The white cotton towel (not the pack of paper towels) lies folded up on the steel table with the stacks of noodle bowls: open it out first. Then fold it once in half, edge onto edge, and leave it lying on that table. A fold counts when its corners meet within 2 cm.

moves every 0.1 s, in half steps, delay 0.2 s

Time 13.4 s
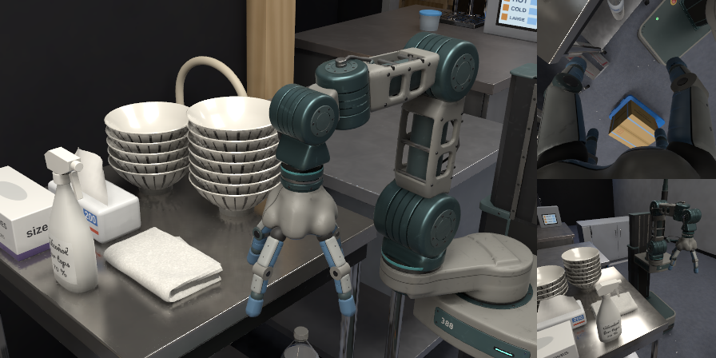C525 R511640461500600500572500430160t500407658i593500658m500593658r407500658e567571507

hold
Ri503500499r497500499
Ri511500495r489500495
Ri518500490r482500490
Ri523500486r477500486
Ri515500490r485500490
Ri513500490r487500490
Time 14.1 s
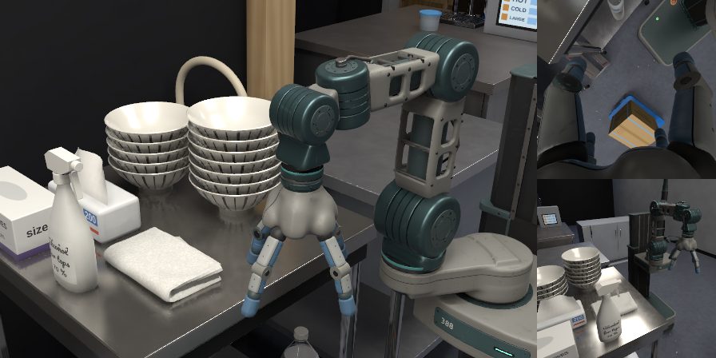C525 R511640461500600500572500430160t500407658i606500652m500593658r394500652e567571507

Ri509500493r491500493
hold
Rt500501500m500499500
R485506521500506500500t500512500m500488500
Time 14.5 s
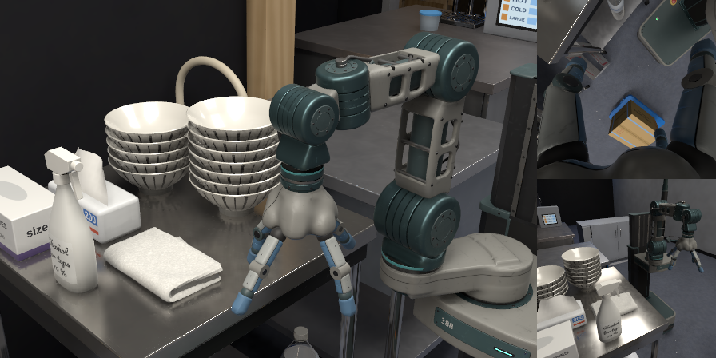C525 R511640461500600500572500430160t500407658i622500640m500593658r378500640e567571507

R459516555500516500500
R440522580500522500500t500511499m500489499
R437522587500524500500t500510499m500490499
R438522583500524500500t500512500m500489500
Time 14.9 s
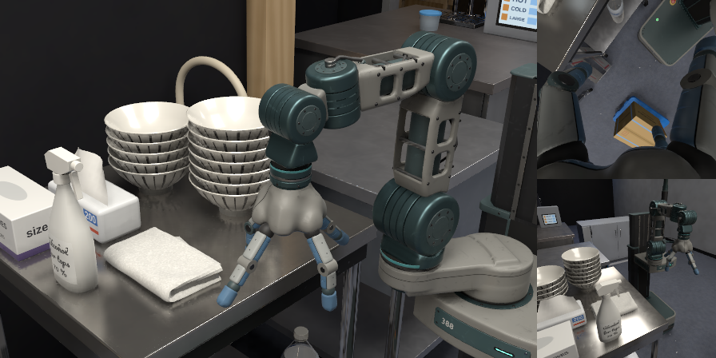C525 R506642468500600500567500425146t500418658i624500638m500583658r376500638e566571508

R438524583500524500500t500512500m500488500
R437524585502524501500t500513500m500488500
R437524585501524503500t500512500m500488500
R438522583501524503500t500512500m500488500
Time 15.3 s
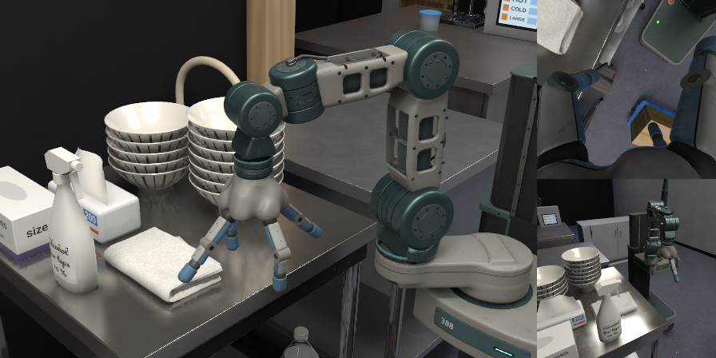C525 R493647486501600500553499415119t500432657i624500638m500570658r376500638e560571512

R438522583500524500500t500512500m500488500
R437524582500524500500t500512500m500488500
R437524585501524503500t500506500m500488500
R437524585501524503500t500505500m500495500
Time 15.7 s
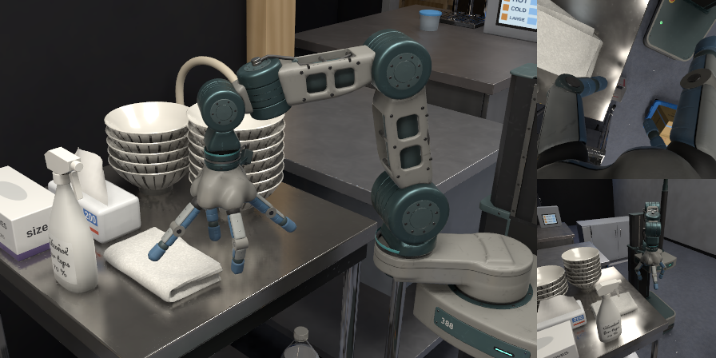C525 R480652504501600500537499407090t500447657i624500638m500556658r376500638e551573515

R438522583502524501500t500504500m500495500
R437524582502522501500m500495499
R438524583501522503500t500510497i497500502m500483496r503500502
R437524585501524503500t500504499i499500500m500494499r501500500
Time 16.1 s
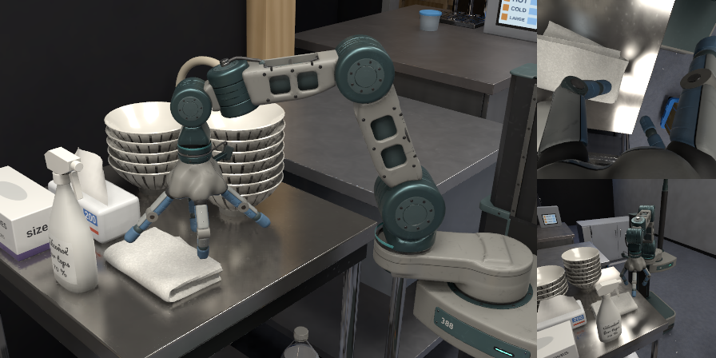C525 R467657522501600500520500402074t500455657i624500638m500548658r376500638e539576521

R438522583501524503500t500498501i501500499m500502501r499500499
R453518562501518503500
R479508528
R496500503t500499500
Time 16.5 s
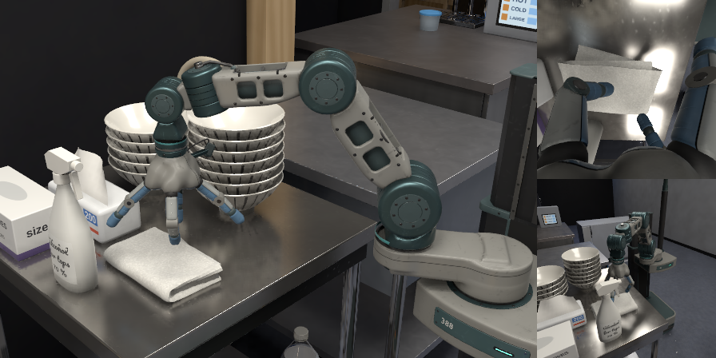C525 R454662540501600500504500400065t500458657i624500638m500541657r376500638e526584529

R499498497500500500500
hold
R500500500
R498508499
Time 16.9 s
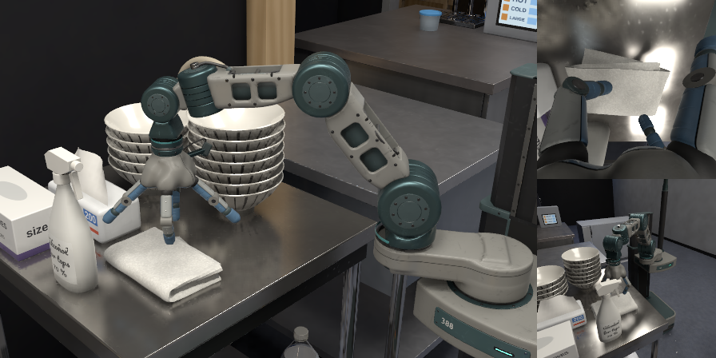C525 R453662542500600500502500400070t500456658i624500638m500544658r375500638e523586530

R484538505
R472564511
R478566509
R489550504
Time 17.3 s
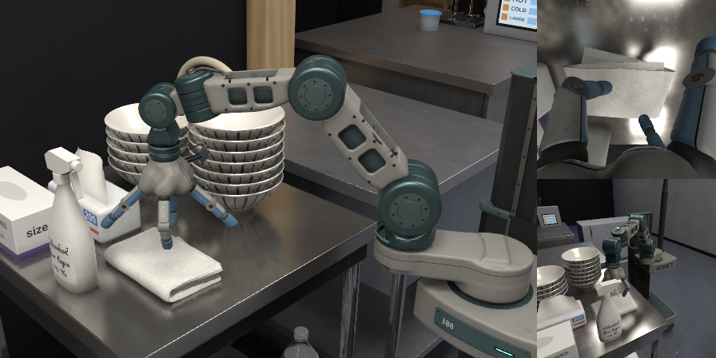C525 R451668542501600500502500400070t500456658i624500638m500544658r376500638e521588531

R497532501
R500522500501504503500
R506510496502516501500
R513502491500528500500
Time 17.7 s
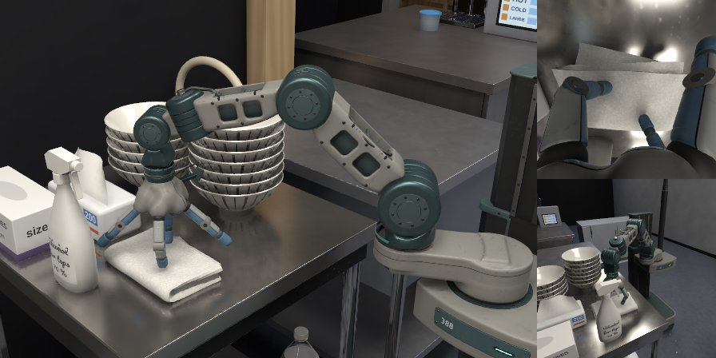C525 R448678543501600500502500400070t500456658i624500638m500544658r376500638e517593532

R514498489500534500500
R516500490500534500500
R516500490500534500500
R516500490500534500500
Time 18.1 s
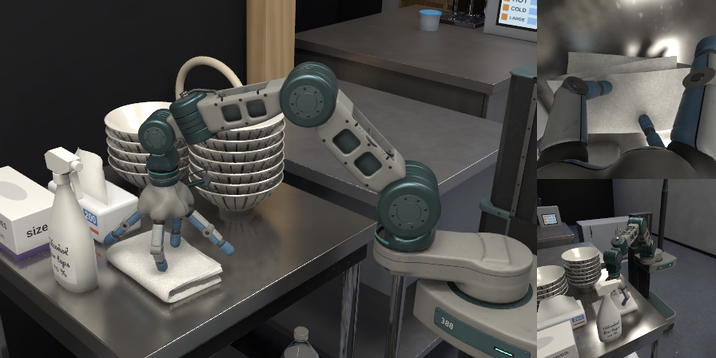C525 R451678542500600500481500402070t500456658i624500638m500544658r376500638e518591531

R514498489500534500500
R514500489500534500500
R513500491500534500500
R513500491500534500500
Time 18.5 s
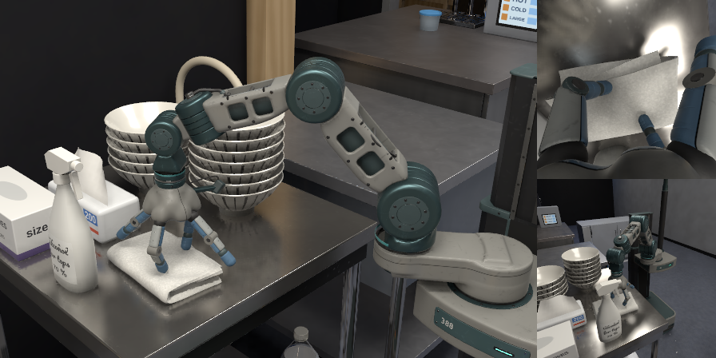C525 R454678540500600500457500410070t500456658i624500638m500544658r376500638e521588528

R516500490500534500500
R516500490498534499500
R514500489498534499500
R513500491501534498500
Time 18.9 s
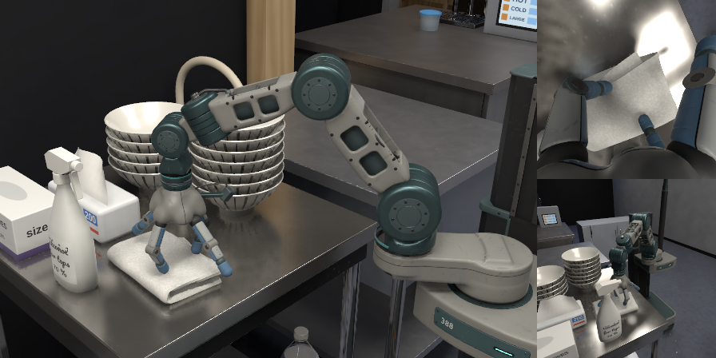C525 R457678538499600500436500423070t500456658i624500638m500544658r376500638e523586526

R514498489501534498500
R514500489500534500500
R515500492500534500500
R516500490500534500500
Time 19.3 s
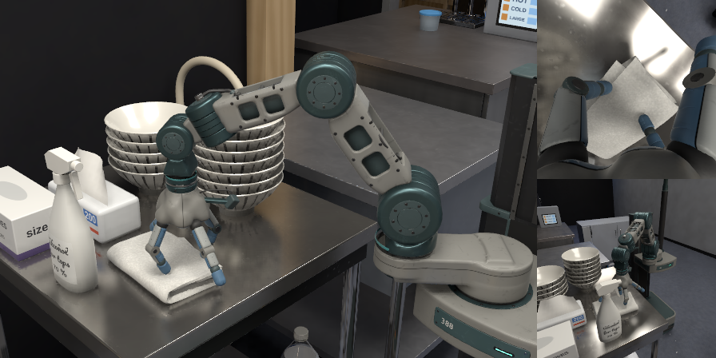C525 R460678535500600500418500442070t500456658i624500638m500545658r376500638e525584524

R516500490500534500500
R513498491500534500500
R514500489500534500500
R516500490500534500500
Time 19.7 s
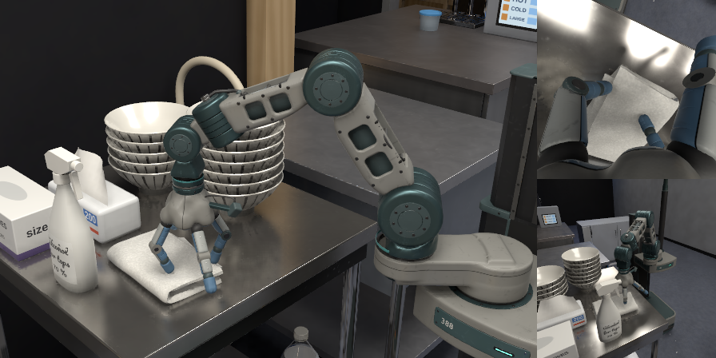C525 R463678534500600500406500465070t500456658i624500638m500545658r376500638e527582522

R516500490500534500500
R513496493499532497500
R507480495499520497500
R503464499500506500500t500507500m500493500
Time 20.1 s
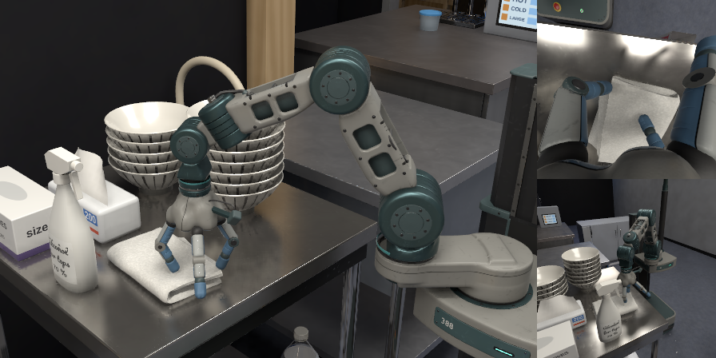C525 R466678531500600500401500489070t500456658i624500638m500545658r376500638e530581520

R502466501t500512500m500488500
R503480499500498500500t500512500m500488500
R508492497500492500500t500512500m500487500
R518498496500486500500t500508500
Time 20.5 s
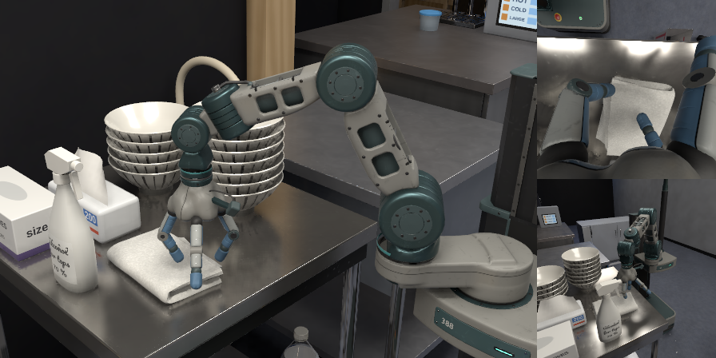C525 R467673531500600500400500495059t500462658i624500638m500539658r376500638e532579519

R531500496500480500500t500512495i496500503m500482493r504500503
R541500494500474500500t500504500i499500500m500495500r501500500
R547500490500468500500t500508497i498500502m500487495r502500502
R550502489501466498500t500514494i497500503m500479489r503500503
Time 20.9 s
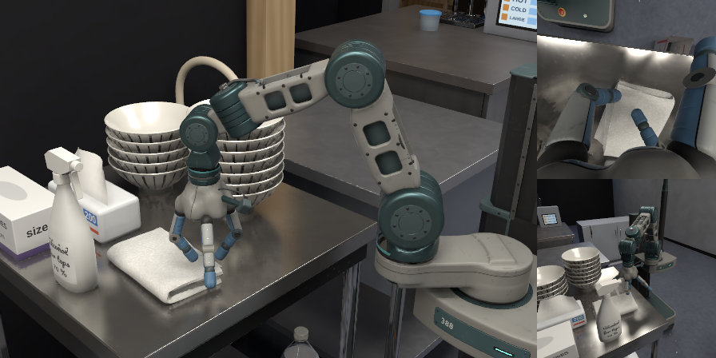C525 R472672530500600500401500484026t500477655i623500639m500522655r377500639e536578518

R552502490501466498500t500502499i501500500m500497499r499500500
R552502490500466500500t500493504i502500498m500510505r498500498e545486504
R554502491498466499500
R548502493499470497500
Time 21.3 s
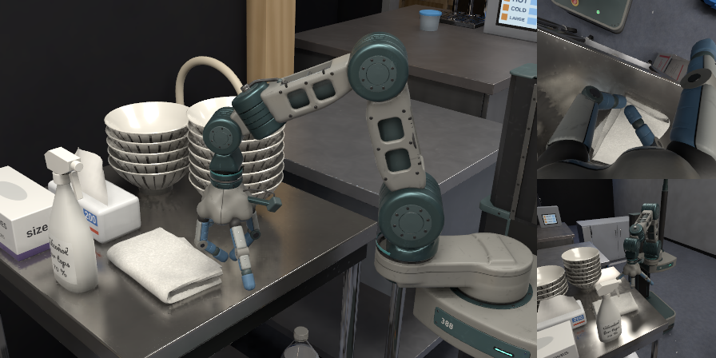C525 R482672528499600500408499460006t500485653i622500640m500510651r378500640e545574517

R530500495501482498500
hold
hold
R495500502498498499500t500499500m500502500
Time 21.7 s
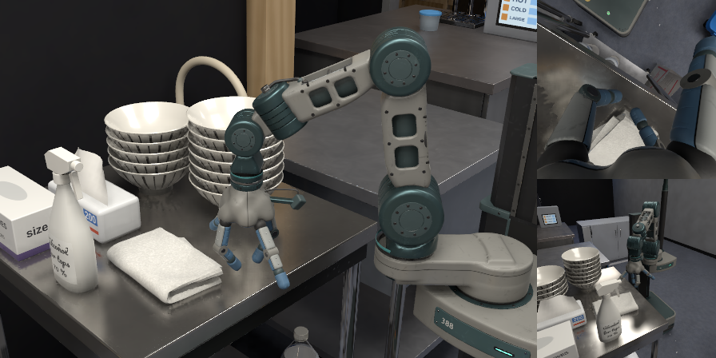C525 R490672526499600500417500444027t500477657i624500638m500523657r376500638e553572517

R480500508498486499500t500487500m500514500
R465498516500474500500t500479500m500521500
R454498520500468500500
R452498521500466500500m500511500
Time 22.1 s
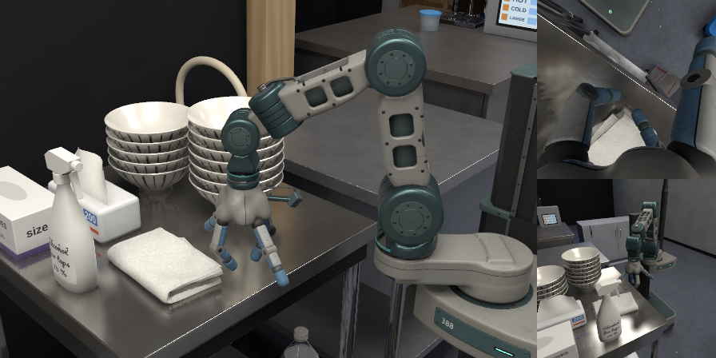C525 R489672527500600500419500441034t500473658i624500638m500526657r376500638e551572518

R452500521500466500500
R452500521502466501500
R453500519501466503500
R451500518499468502500
